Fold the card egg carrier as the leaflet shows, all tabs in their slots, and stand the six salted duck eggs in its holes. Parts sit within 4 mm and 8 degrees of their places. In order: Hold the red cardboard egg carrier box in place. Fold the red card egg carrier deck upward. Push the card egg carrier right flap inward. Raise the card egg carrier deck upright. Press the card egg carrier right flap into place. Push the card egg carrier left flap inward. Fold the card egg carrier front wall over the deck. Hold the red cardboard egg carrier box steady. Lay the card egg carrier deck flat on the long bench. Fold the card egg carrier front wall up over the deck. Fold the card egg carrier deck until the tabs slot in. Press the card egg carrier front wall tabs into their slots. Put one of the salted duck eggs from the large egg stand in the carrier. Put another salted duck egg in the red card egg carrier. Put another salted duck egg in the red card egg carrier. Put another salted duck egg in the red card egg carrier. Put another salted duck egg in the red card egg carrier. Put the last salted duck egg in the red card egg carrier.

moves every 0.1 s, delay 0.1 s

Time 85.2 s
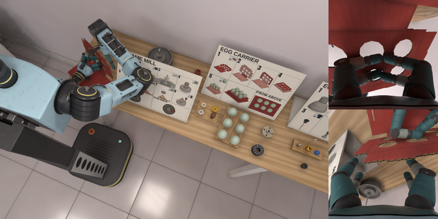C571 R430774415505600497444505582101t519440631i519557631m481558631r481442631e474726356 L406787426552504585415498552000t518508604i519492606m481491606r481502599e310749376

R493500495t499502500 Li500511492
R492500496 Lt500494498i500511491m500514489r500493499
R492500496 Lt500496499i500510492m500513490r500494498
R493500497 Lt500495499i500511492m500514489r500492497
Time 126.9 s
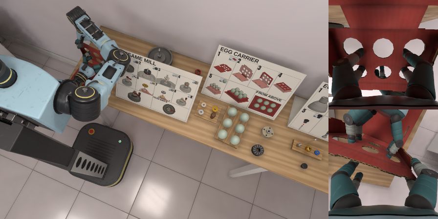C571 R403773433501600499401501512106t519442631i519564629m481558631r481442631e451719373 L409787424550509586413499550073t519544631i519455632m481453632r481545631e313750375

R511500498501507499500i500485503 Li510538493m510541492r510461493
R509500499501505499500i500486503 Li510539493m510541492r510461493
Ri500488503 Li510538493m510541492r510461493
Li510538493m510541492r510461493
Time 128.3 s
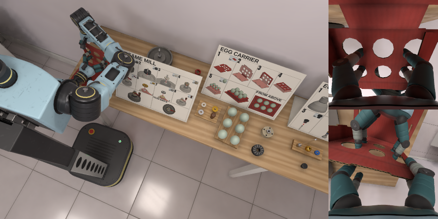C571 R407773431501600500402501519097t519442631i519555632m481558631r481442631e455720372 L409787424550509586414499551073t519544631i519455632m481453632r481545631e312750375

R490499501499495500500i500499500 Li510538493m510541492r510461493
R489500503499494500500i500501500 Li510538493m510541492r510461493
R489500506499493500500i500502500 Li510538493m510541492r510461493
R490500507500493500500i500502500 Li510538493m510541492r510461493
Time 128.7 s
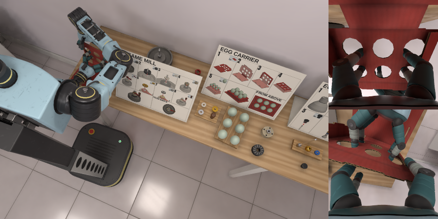C571 R403773432501600499401501513096t519442631i519554632m481558631r481442631e451718374 L409787424550509586414499551073t519544631i519455631m481453632r481545631e312749375

R490500508500495500500i500502500 Li510538493m510541492r510461493
R491500508500497500500 Li510538493m510541492r510461493
R491499508i500501500 Li510538493m510541492r510461493
R493498506 Li510538493m510541492r510461493
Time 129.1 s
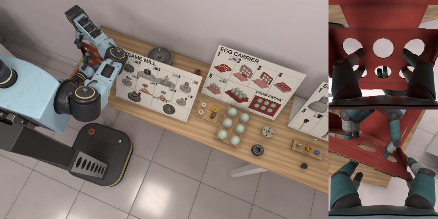C571 R400773435501600498400501507099t519442631i519557632m481558631r481442631e446716376 L409787424550509586414499551073t519544631i519455631m481453632r481545631e312750375

Li510538493m510541492r510461493
R498499500 Li510538493m510541492r510461493
Li510538493m510541492r510461493
Li510538493m510541492r510461493
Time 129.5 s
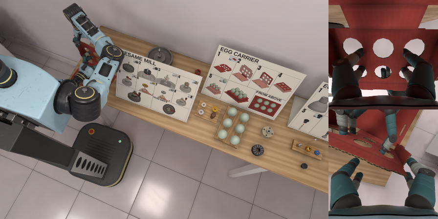C571 R398773437501600499400501506100t519442631i519557632m481558631r481442631e445716377 L409787424550509586414499551073t519544631i519455632m481453632r481545631e312750375

Li510538493m510541492r510461493
Li510538493m510541492r510461493
Li510538493m510541492r510461493
R504499504500501500500 Li510538493m510541492r510461493
R511498511500504500500 Li510538493m510541492r510461493
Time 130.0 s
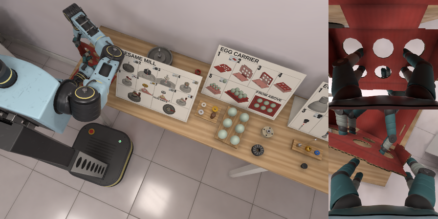C571 R398773437501600499400501507100t519442631i519557632m481558631r481442631e445716377 L409787424550509586414499550073t519544631i519455632m481453632r481545631e312750375

R515496516501508500500 Li510538493m510541492r510461493
R514493515501512500500 Li510538493m510541492r510461493
R513490507501515500500 Li510538493m510541492r510461493
R512487496500517500500 Li510538493m510541492r510461493
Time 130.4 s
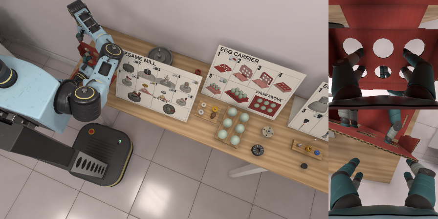C571 R403771442501600499401501517100t519442631i519557632m481558631r481442631e444714378 L409787424550509586414499550073t519544631i519455632m481453632r481545631e312750375

R514487486500518500500 Li510538493m510541492r510461493
R516487479500517500500 Li510538493m510541492r510461493
R518487476500515500500 Li510538493m510541492r510461493
R519488474500514500500 Li510538493m510541492r510461493
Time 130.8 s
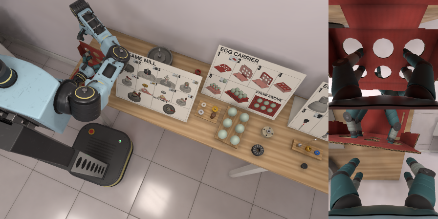C571 R409766436500600500408500539100t519442631i519557632m481558631r481442631e453716374 L409787424550509586414499550073t519544631i519455632m481453632r481545631e312750375

R515490477499511500500 Li510538493m510541492r510461493
R508494483 Li510538493m510541492r510461493
R500497488 Li510538493m510541492r510461493
R496498490 Li510538493m510541492r510461493
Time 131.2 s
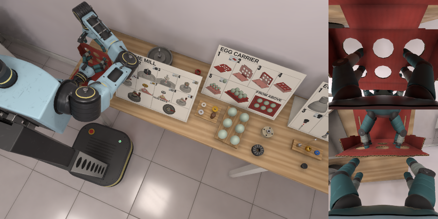C571 R412764430500600499412500548100t519442631i519557632m481558631r481442631e459718371 L409787424550509586414499550073t519544631i519455632m481453632r481545631e312749375

R495498490 Li510538493m510541492r510461493
R494497490 Li510538493m510541492r510461493
R495498490i500501499 Li510538493m510540492r510461493
R496499490 Li510538493m510540493r510461493
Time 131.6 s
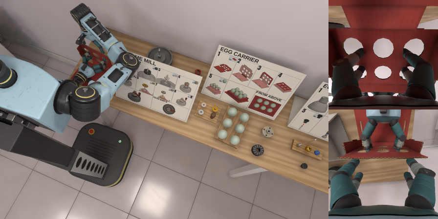C571 R410763427500600499412501548099t519442631i519557632m481558631r481442631e460719370 L408787423550509586414499550073t519544631i519455632m481454631r481545631e312750375

R496500491 Li510538493m510540493r510461493
R496501492 Li510538493m510540493r510461493
R496502494t500500501 Li510538493m510540493r510461493
Li510538493m510540493r510462493
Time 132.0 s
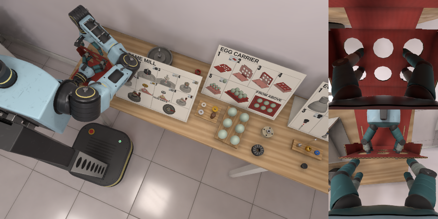C571 R409763425500600499412501548100t519442631i519558631m481558631r481442631e460720369 L408787423550509586414499550073t519544631i519455632m481455631r481544631e312750375

Li510538493m510539493r510463493
Ri500501500 Li510538493m510538493r510463494
Lt498477498i510537493m510538493r510464494
Li510536493m510537493r510465494
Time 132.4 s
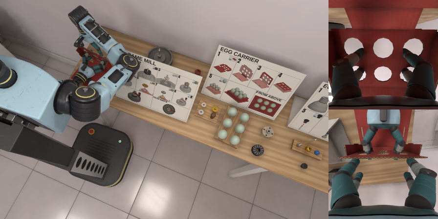C571 R409764424500600499412501548100t518442632i519558631m481558631r481442631e460720369 L408787423550509586414499550073t519544631i519455632m481455631r481544631e312750375

Lt498478499i510536494m510537494r510465495
Rt500500499 Li510535494m510536494r510466495
Li510535494m510536494r510466495
Lt498477498i510537493m509538494r510464494
R499499499t500505500i500495500m500494500r500506500 Lt498476497i510538492m509539493r510463493
R499497499t500506500 L501500502i510538492m509539493r510463493
R499495499t500506500i500495500 L501499503i510538492m509539493r510463493
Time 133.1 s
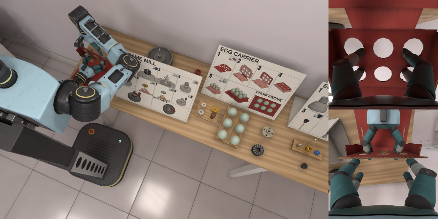C571 R409763425500600499412501548097t518444631i519557631m481556631r481445631e460720369 L408787423550509586414499550073t519544632i519455631m481455631r481544631e312750375

R499494498t500505500i500494500m500496500r500504500 L501498503i510538493m509539493r510463494
R499493497t500504501i500494501m500494501r500506501 Li510538493m510539494r510464494
R499494497t501506501i500491501m500491501r500509501 Li510538493m510538494r510464494
R499495497i500491501m500492501r500508501 Lt498477498i510537493m510538494r510465494
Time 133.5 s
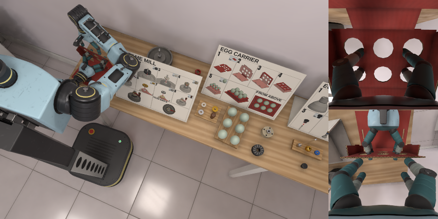C571 R409762424500600499412501548086t518450631i519552631m481550631r481451631e460720370 L409787424550509586414499550072t519544631i519455632m481455631r481543631e312750375

R499498497i500493501r500505500 Li510537493m510538494r510465494
R499501497t500501500i500496500m500499500r500501500 Li510537493m510537494r510465494
R498503496i500499500m500502500r500498500 Li510537494m510537494r510465495
R498504495t500499500m500503500r500497500 Li510537494m510537494r510465495
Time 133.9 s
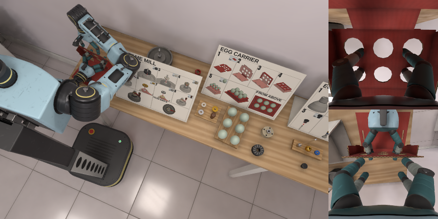C571 R409761424500600499412501548078t519453632i519547631m481544632r481456632e460720370 L408787424550509586414499550073t519544632i519455632m481455631r481543631e312750375

R497503494i500501500r500496500e502499500 Li510537494m510537494r510466495
R497503494t500498500m500503500 Li510536494m510536495r510466495
R497504494 Lt498478498i510536494m510536495r510467495
R498505495 Li510536494m510535495r510467495
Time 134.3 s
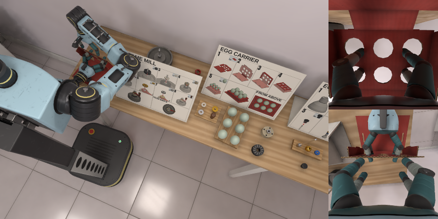C571 R408762422500600499412501548079t518452632i519547631m481547632r481453632e461720369 L408787424550508586414499550073t519544632i519455632m481456631r481542631e312750375

Rr500499500 Li510536494m510535495r510468496
R499502497i500501500m500501499 Li510535494m510534495r510469496
Li510535494m510534495r510469496
Rr500499499 Lt498479498i510535494m510533495r510469496
Li510534494m510533495r510470496
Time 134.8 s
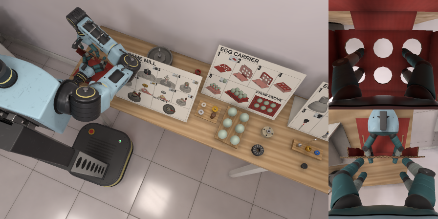C571 R407763422500600499412501548080t518452632i519548631m481548631r481452631e461720369 L408787424550508586413499550073t519544632i519455632m481457631r481542631e312750375

Li510534494m510532495r510470496
Li510534495m510532496r510470497
Li510533494m510531496r510471496
Lt498480498i510533495m510531496r510471497
R500502498 Li510533495m510531496r510471497
R500503498 Li510533495m510531496r510471497
R500504498 Li510533495m510531496r510471497
R500505498 Li510533495m510531496r510471497
R500505498 Li510533495m510531496r510471497
